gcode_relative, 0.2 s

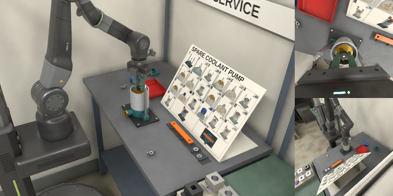R 464 5 157, 0 0 -100, 40 -91 0, 23. Base. Camera -43 -1059 873, 38 74 -55, 89 -46 0

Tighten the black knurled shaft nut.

G91 G1 X-0.4 Y-0.3 Z0.2 A0.0 B0.0 C0.0 S34.4
